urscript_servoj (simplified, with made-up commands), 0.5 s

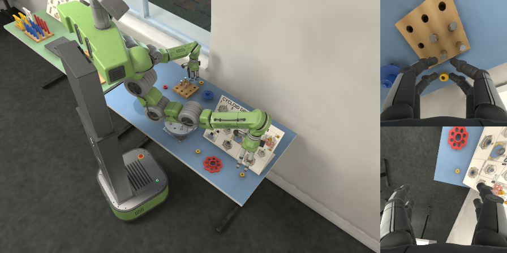R joints 57 27 64 26 113 156 26, 371 -648 345, 0 0 -100, 87 49 0, 126, tips 18 -74 147, 18 74 147, -18 74 147, -18 -74 147. L joints -3 47 -6 44 148 104 46, 645 163 84, 0 0 -100, 26 97 0, 23, tips 18 19 147, 18 -19 147, -18 -19 146, -18 19 147. Torso joints 754. Base. Camera -302 -1072 1462, 38 50 -78, 82 -57 4
right: servoj([1.0011, 0.4640, 1.1143, 0.4479, 1.9665, 2.7307, 0.4519])
right: rq_move(0)
right: set_thumb([0.018, -0.074, 0.147])
right: set_index([0.018, 0.074, 0.147])
right: set_middle([-0.018, 0.074, 0.147])
right: set_ring([-0.018, -0.074, 0.147])
left: servoj([-0.0575, 0.8284, -0.1030, 0.7750, 2.5770, 1.8110, 0.7980])
left: rq_move(209)
left: set_thumb([0.018, 0.019, 0.147])
left: set_index([0.018, -0.019, 0.147])
left: set_middle([-0.018, -0.019, 0.146])
left: set_ring([-0.018, 0.019, 0.147])
set_torso([0.754])
set_base([0.000, 0.000, 0.0000])

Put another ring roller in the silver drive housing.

left: servoj([-0.0576, 0.8693, -0.1422, 0.6938, 2.6261, 1.7015, 0.8473])
left: rq_move(210)
left: set_thumb([0.018, 0.020, 0.147])
set_base([0.000, 0.000, -0.0002])
